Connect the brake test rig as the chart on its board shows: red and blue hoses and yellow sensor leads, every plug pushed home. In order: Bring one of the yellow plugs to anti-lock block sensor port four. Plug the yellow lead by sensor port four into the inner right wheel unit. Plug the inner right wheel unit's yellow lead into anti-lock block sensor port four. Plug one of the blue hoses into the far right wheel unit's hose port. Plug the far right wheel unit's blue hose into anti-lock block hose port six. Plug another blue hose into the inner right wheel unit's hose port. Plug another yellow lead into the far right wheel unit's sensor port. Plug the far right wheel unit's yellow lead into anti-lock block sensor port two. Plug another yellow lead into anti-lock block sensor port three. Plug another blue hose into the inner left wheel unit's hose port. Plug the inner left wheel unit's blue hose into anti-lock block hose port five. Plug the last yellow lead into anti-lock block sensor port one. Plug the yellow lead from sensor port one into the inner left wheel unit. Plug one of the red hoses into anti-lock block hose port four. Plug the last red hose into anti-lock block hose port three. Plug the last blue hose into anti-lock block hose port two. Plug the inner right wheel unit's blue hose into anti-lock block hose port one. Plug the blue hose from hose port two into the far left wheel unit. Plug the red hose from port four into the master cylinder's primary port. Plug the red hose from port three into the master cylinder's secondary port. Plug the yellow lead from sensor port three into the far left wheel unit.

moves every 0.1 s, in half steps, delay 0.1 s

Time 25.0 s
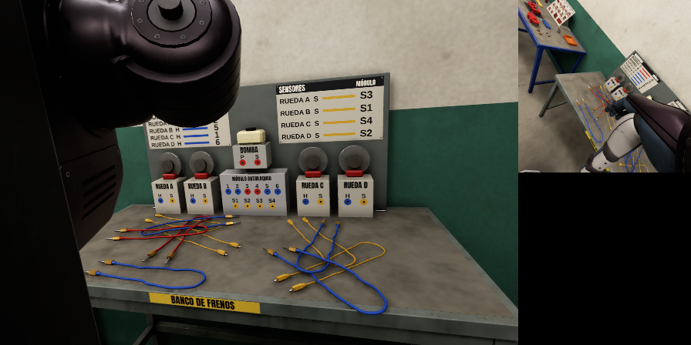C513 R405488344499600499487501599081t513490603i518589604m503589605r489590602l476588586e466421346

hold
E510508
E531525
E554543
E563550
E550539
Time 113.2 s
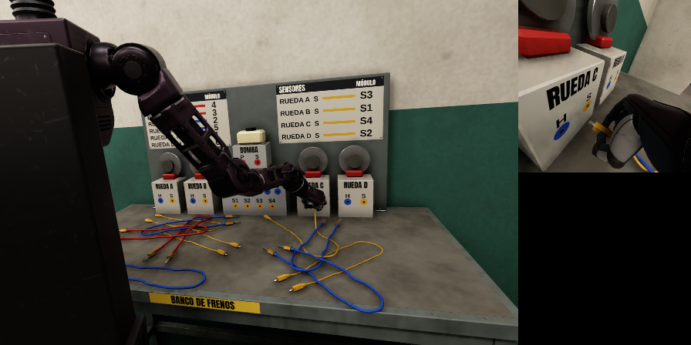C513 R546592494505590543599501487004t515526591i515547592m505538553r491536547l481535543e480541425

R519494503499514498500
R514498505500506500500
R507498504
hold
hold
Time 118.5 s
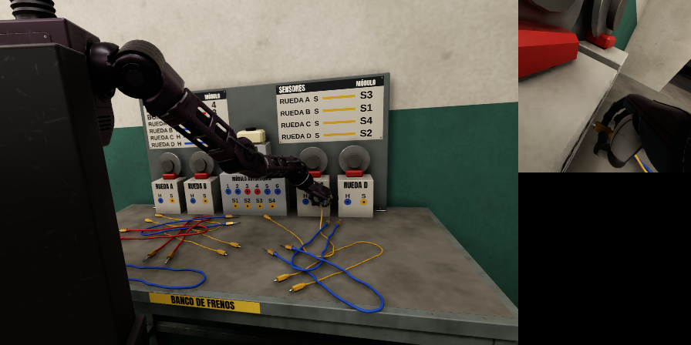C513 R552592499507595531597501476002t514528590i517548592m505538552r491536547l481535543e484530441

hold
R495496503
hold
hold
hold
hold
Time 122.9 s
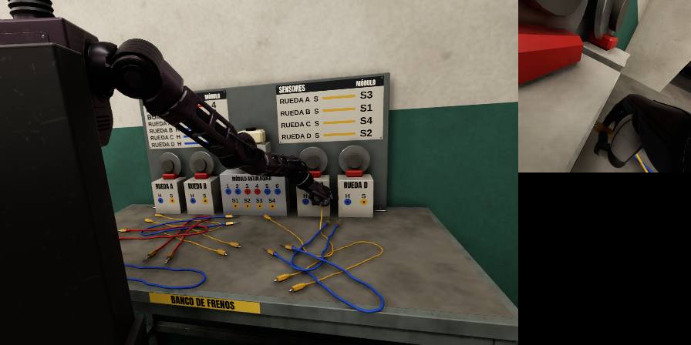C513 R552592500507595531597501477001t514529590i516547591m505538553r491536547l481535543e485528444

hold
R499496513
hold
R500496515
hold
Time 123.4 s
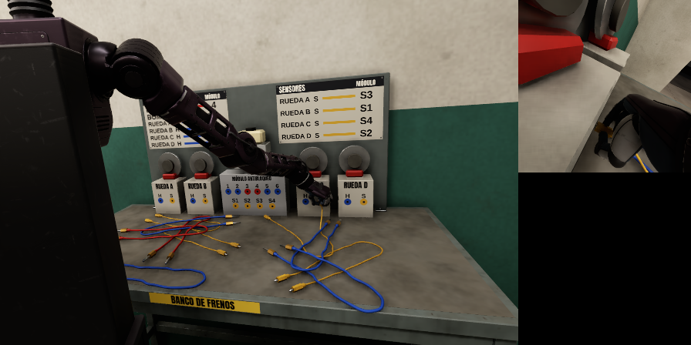C513 R552592500507595531597501477001t513529590i516547591m505538553r491536547l481535543e485527444

R499496513
Rt505523485m500500499
hold
hold
hold
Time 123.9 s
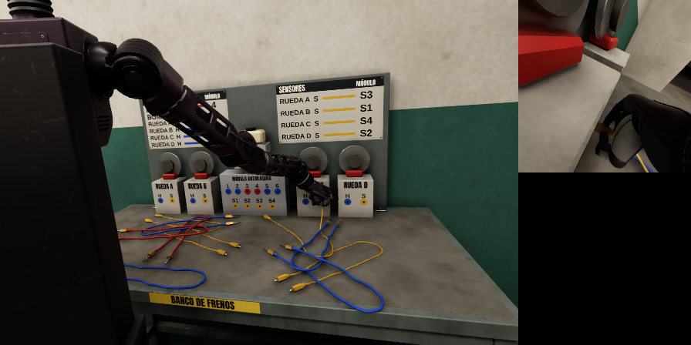C513 R552592500507595531597501477000t512529590i516547591m505538553r491536547l481535543e485527445

hold
hold
R498498515
hold
hold
R495496514
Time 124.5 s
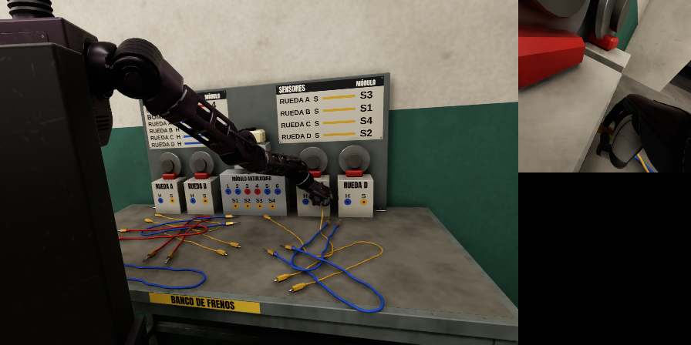C513 R552592500507595531597501477000t511530589i516547591m505538552r491536547l481535543e485526446

hold
R496498516
hold
hold
R498496515
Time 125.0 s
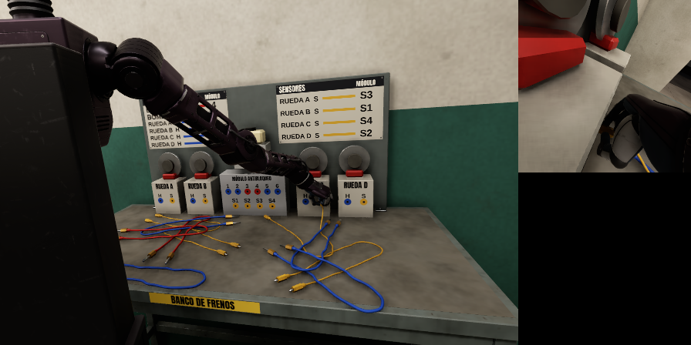C513 R552592500507595531597501476000t510530589i516547591m505538552r491536547l481535543e485526446

hold
hold
hold
R496498516
hold
hold
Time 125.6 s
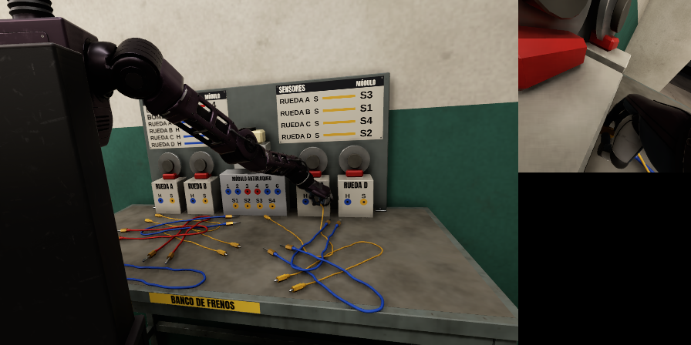C513 R553592500507595531597501476000t510530589i516547591m505538552r491536547l481535543e486525446

hold
R496496516
hold
hold
hold
R496498516
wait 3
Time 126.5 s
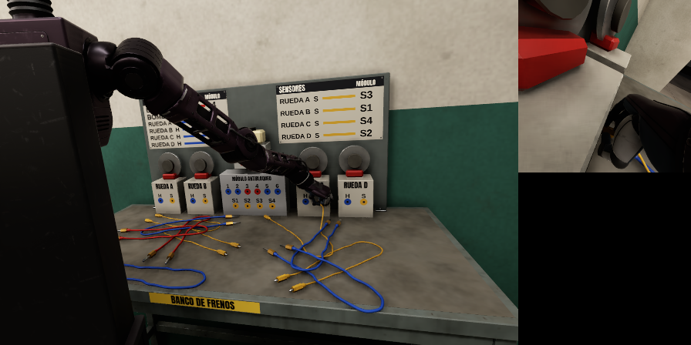C513 R553592501507595531597501476000t509530589i516547591m505538552r491536547l481535543e486525447

R498500507500500500500
R496498509
R494496508
R493496506500498500500
hold
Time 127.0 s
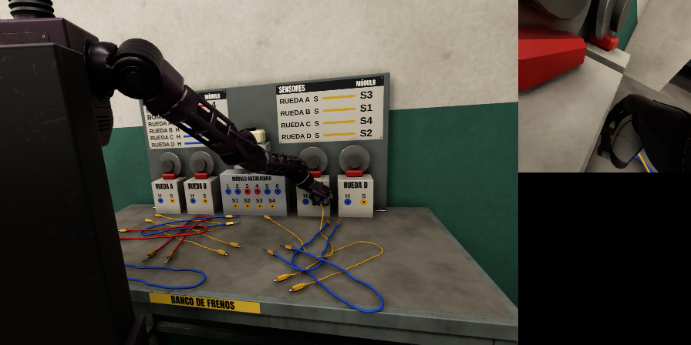C513 R552592500507595531597501476000t510530589i516547591m505538552r491536547l481535543e485526446

hold
hold
R496498501500500500500
hold
hold
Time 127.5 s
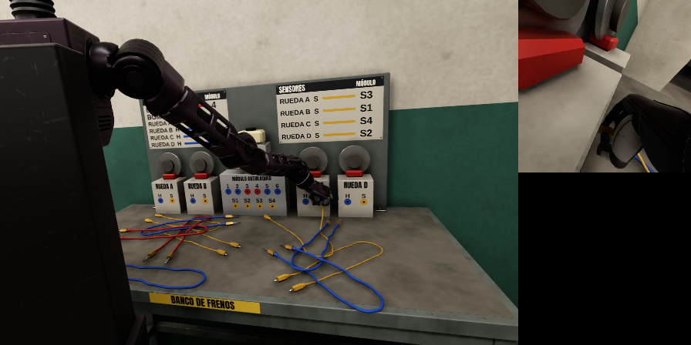C513 R552592500507595531597501476000t511530589i516547592m505538552r491536547l481535543e485528444

hold
R498498501
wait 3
R498498499
hold
hold
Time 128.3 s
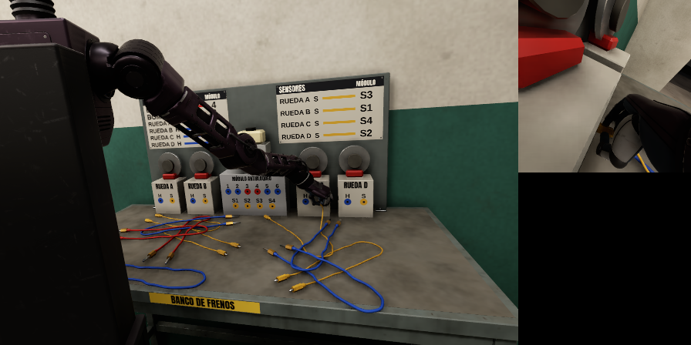C513 R552592500507595531597501476000t511530589i516547592m505538552r491536547l481535543e485528444

hold
Rt504518489i504481487
Rt502508497i502492496
Rt500499500i500501500
Rt500497500i499503500
R498500501t500496499i498504499
Rt501491500i498511499m500499504r500500502l500500502
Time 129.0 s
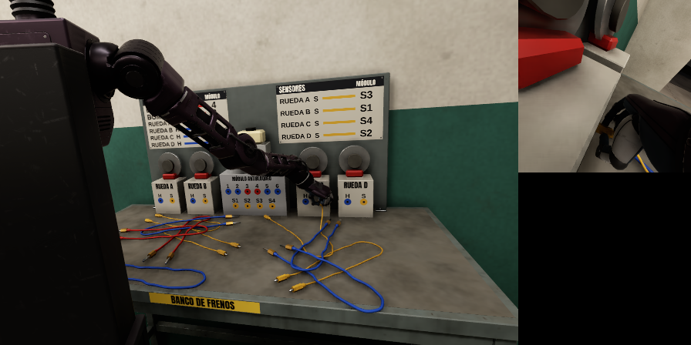C513 R552592500507595531597501476004t511527590i516549592m505538552r491536547l481535543e485528443

Rt503490500m500499505r500498505l501498504
Rt503495501i499506500r500499503l500499503
Rt502501501m500500505r500498505l501498504
Rm500500505l500499503
Rr501499503
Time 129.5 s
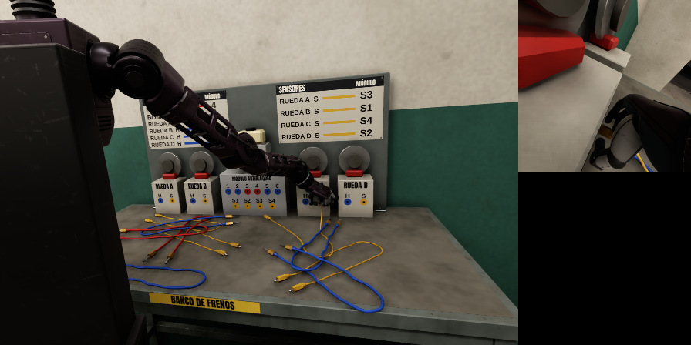C513 R553592500507595531597501476016t514519590i514558591m505537559r491534552l482533547e485528444

Rm500500503
Rr500500501l500500501
Rr500500501
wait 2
Rm499500501
hold
R495498497
hold
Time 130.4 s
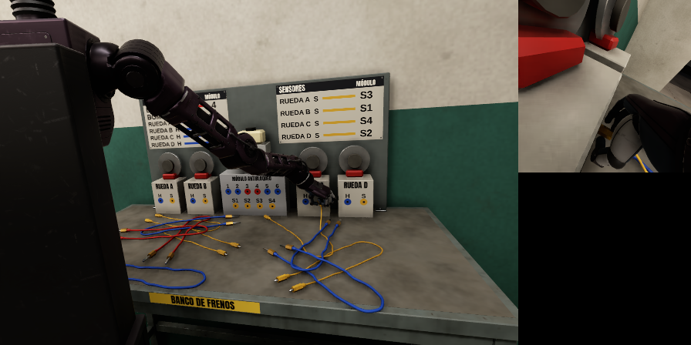C513 R553592500507595531597501476014t514521591i514558592m505537563r492534555l482533550e485528444

hold
hold
R496492499
R494486500m501500500
R493482496
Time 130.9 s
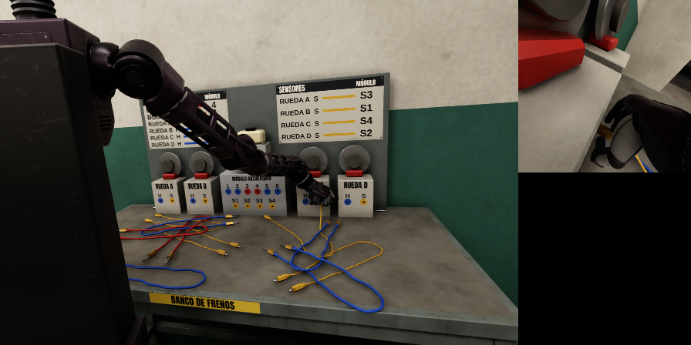C513 R552591500507595531597501476014t514521591i514558592m505536563r492534555l482533550e485529443

R494482491501498498500
R495484489503492495500
R495488487504486491500
R493492489507482488500
R491494490509480485500
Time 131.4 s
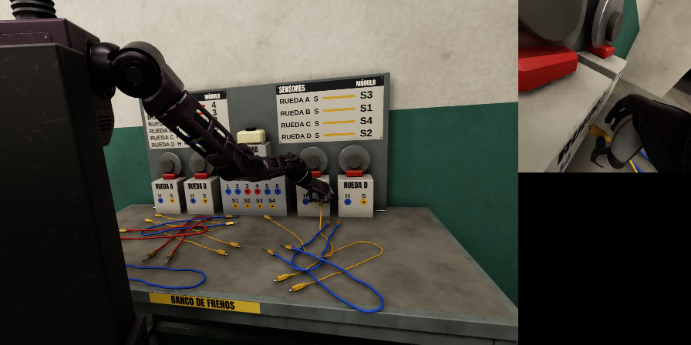C513 R551588498509594533598497483014t514521591i514558592m506537563r492534555l482533550e483534436

R491496490508478483500
R493496489508478483500
R494496491509478485500
R492498492509480485500
R492498494507482488500
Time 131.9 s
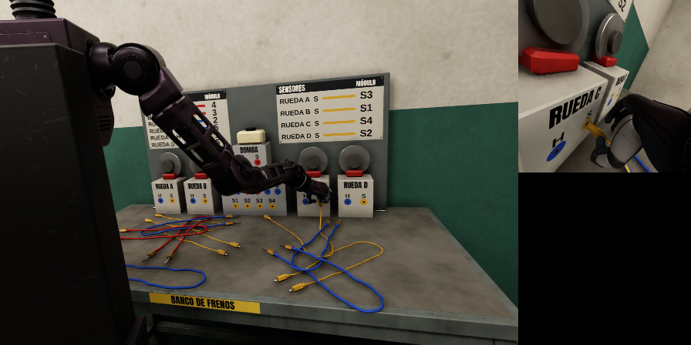C513 R550587496514590542599485501014t514521591i514558592m506537563r492534555l482533550e482540425

R495498495506486490500
hold
hold
hold
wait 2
R498500501
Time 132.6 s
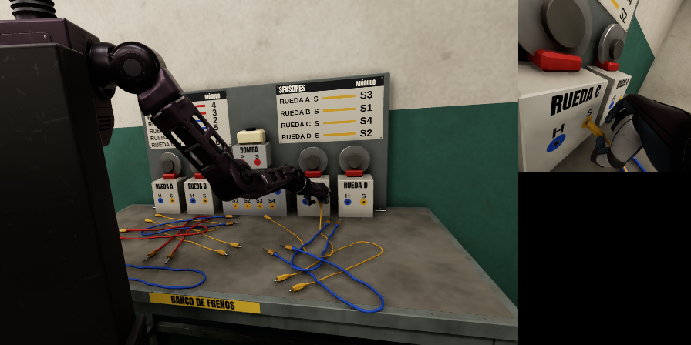C513 R550587496515588546597479508014t514521591i514558592m506537563r492534555l482533550e482542419

hold
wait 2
R500498500499504502500
R502498501497508505500
R503500503496514509500
R503500503495518512500
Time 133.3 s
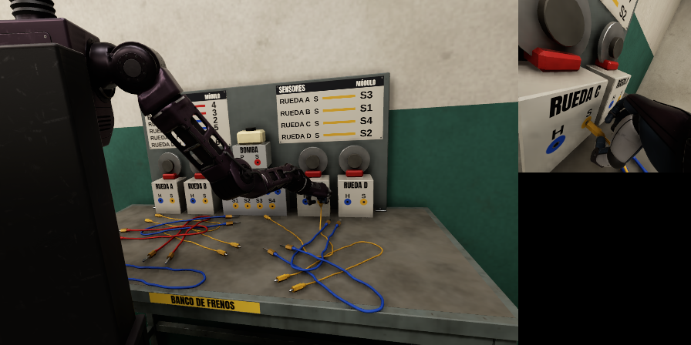C513 R550587496515588545598481506014t514521591i514558592m506537563r492534555l482533550e482541421

R503500505495520514500
R503502505493522514500
R503504505493522514500
R502504506493522514500
R502504506495520514500
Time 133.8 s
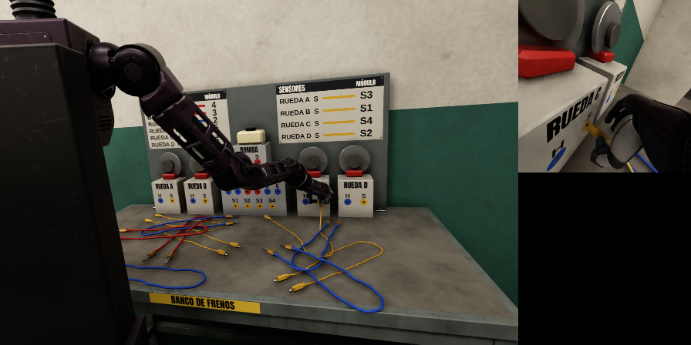C513 R551588497512592538599492489014t514521591i514558592m506537563r492534555l482533550e482538430

R502506506495518512500
R501508504496512507500
R501510504
R499512504
R499510504500500500500
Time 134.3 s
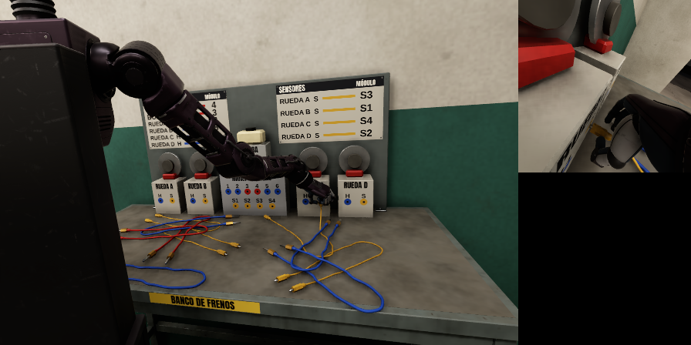C513 R552591499508594534597500477014t514521591i514558592m506537563r492534555l482533550e483533439

hold
hold
hold
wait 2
Rt501505500i501495500
R496498499
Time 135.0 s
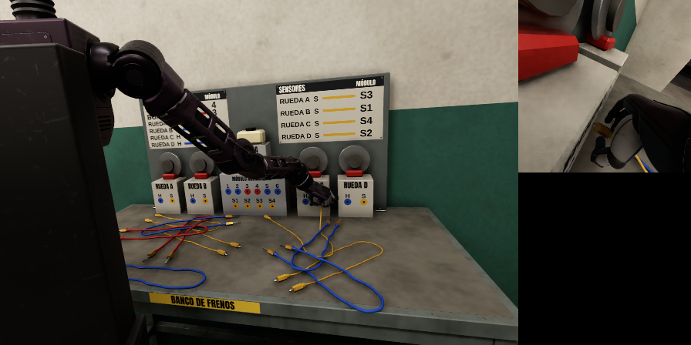C513 R552592499508594534597500477014t514521591i514558592m506537563r492534555l482533550e484531441

Ri501495500
Ri500495500
Ri500495500
Rt500497500i500495500
Ri501495500
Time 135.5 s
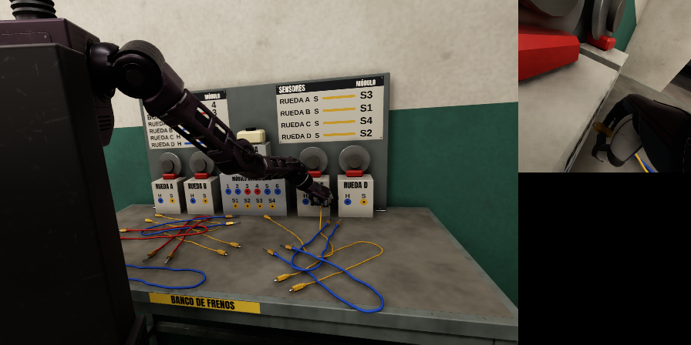C513 R552592499508594534597500477005t515526591i515550592m506536563r492534555l482533550e483531441

Rt500497500i501495500
Rt501505498i501496498m500500499
Rt501515494i502489492m500500497r500500498l501500498
R496498499t503523488i504483485
Rt503523486i504481484m500500497r500500497
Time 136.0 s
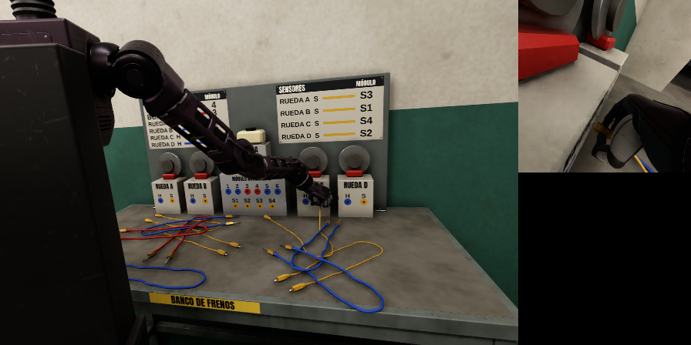C513 R552592499508594534597500477002t515526590i516546591m506537561r492534554l482533549e483531441

Rt503523487i504480484m500500497l501500498
Rt503522487r500500498
Rm500500497r500500498l500500498
Rr500500498l500500498
hold
Ri505479483m500500498r500500498l500500498
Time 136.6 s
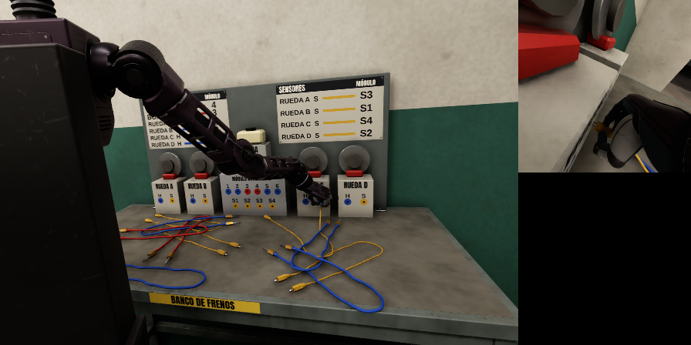C513 R552592499508594534597500477000t515528590i516546591m506537556r492534550l483533545e483531441

hold
hold
Rm500501498r500501498l500501499
hold
R497496497
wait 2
Rr499501499l500501500
hold
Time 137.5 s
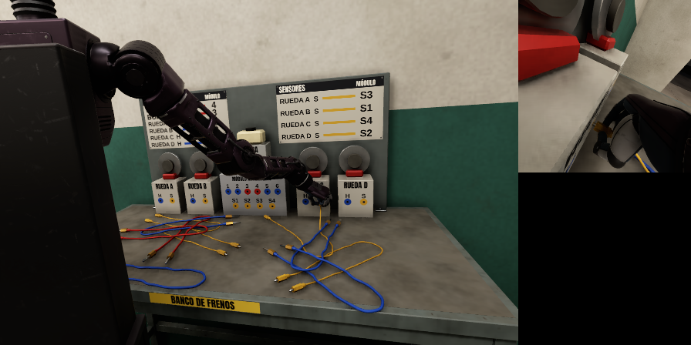C513 R552592499508594534597500477001t515528590i516546591m506538553r492535547l482534543e483532440

hold
R496498501
R497496503
R497496503
R497496503
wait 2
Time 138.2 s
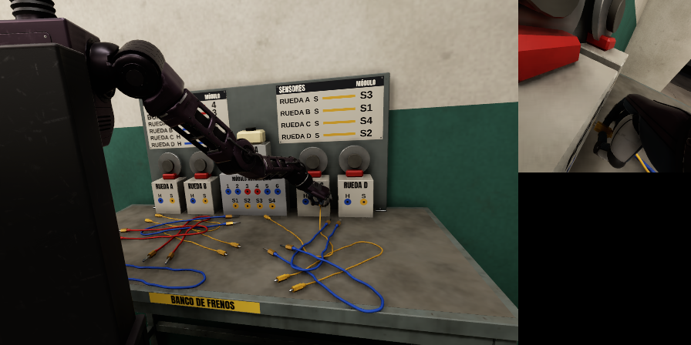C513 R552592499508594533597500476001t514528590i516546591m506538553r491535547l482535543e483531441

hold
R497496505
R498498507
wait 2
R496496507
hold
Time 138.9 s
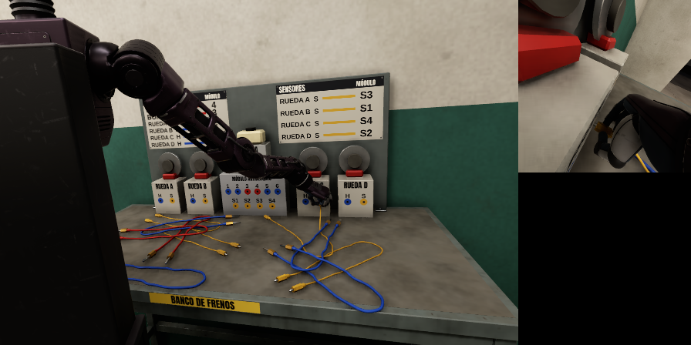C513 R552592500508594533597500476001t514529590i516546591m506538553r491535547l482535543e483530442

hold
R496498509
R497498511
hold
hold
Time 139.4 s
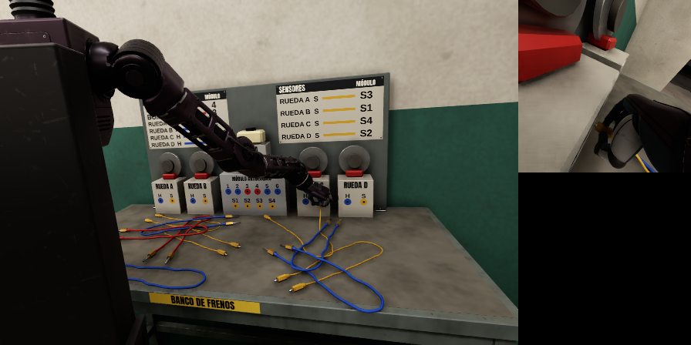C513 R552592500508594533597500476001t514529590i516546591m506538553r491535547l482535543e484530443

hold
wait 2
R497498511
R498498515
hold
hold
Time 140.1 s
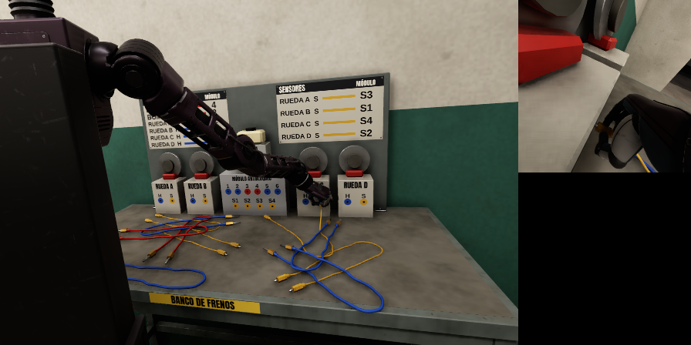C513 R552593500508594533597500476001t513529589i516546591m506538553r491535547l482535543e484529444

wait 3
R494496516
R495496520
hold
Ri505479484r500501500
hold
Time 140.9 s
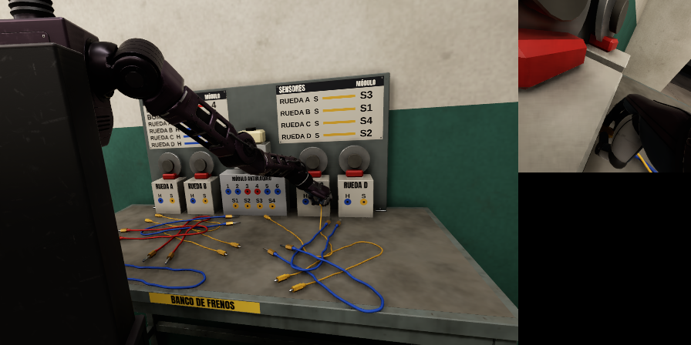C513 R552592501508594533597500476000t512529589i516546591m506538553r491535547l482535543e484527445

hold
hold
R494498516
R494498518
R494498518
hold
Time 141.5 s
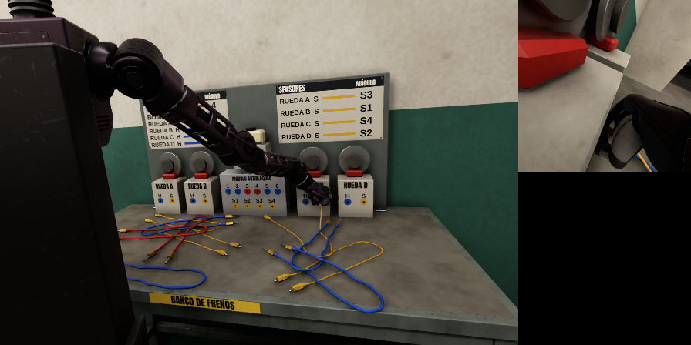C513 R552592501508594533597500476000t512529589i516547591m506538553r491536547l482535543e485526446

hold
R494498516
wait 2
R494498510
R495498503
R494498500
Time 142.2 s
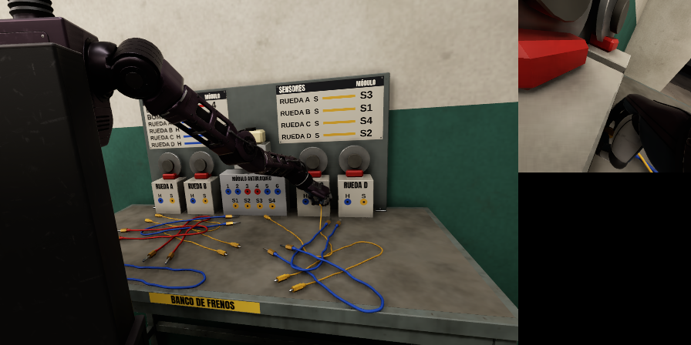C513 R552592501508594534597500476000t512529589i516547591m506538553r491536547l482535543e484527446

R495498495
R494498493
R494498491
hold
R494500491t503522486i505479483
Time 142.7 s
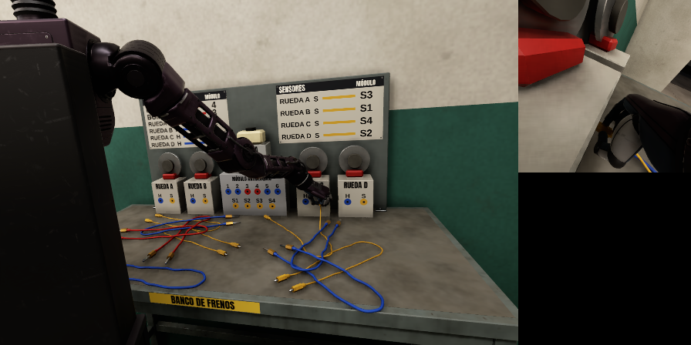C513 R552592501508594534597500477001t514529590i516546592m506538553r491536547l482535543e483531442

hold
hold
hold
hold
hold
R497498495t501512494i503488493
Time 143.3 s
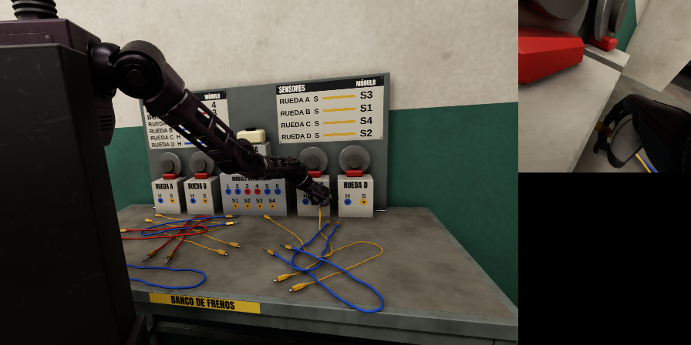C513 R552592500508594534597500477001t515529590i516546592m506538553r491536547l482535543e483531441

R496498499t500501500i500499500
Rt500498500i500502500
Rt500496500i500503500
Rt499491500i499510499m500499502r500500501l500500501
Rt499490500i499511498m500500505r500500503l500499503
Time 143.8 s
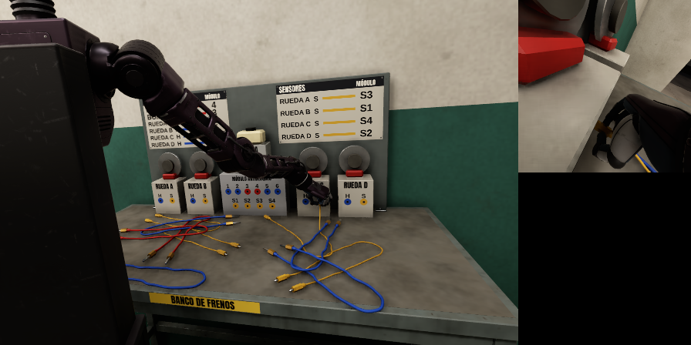C513 R552592500508594533597500477006t515526590i515550592m506538553r491536547l482535543e483530442

Rt500496500i499508499m500500505r500498505l500499502
Ri499502500m500500505r500499503l501498504
Rt500503500i500499501m500500504r500498504l500500503
R499494498m500499504
R497490497r500499503l500500502
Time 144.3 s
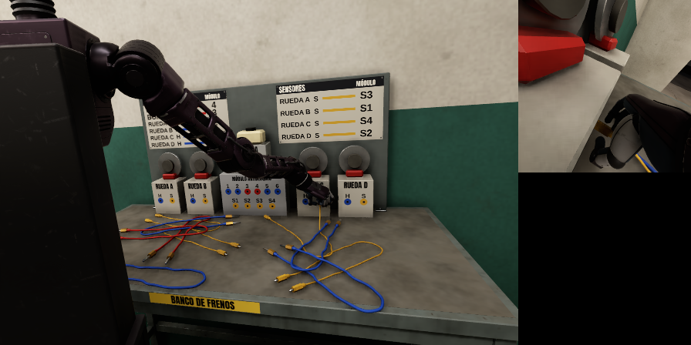C513 R552592500508594534597500477015t514520590i514558592m506537560r491534553l482533548e483530442

R496486493
R496482491l501499502
R496482491502496499500r500500501
R495486489503490495500
R493488487504484493500
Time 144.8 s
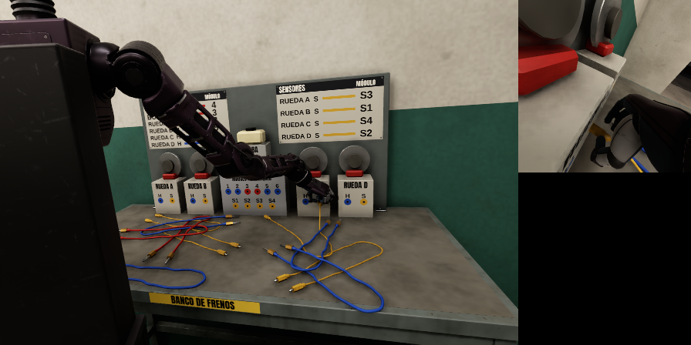C513 R551589499508594534598500478013t514521590i514558592m506536562r491533555l482533550e483533439

R493488487506480492500
R491490490506476490500
R489494490508476490500
R487496491508476490500
R487496491508476490500
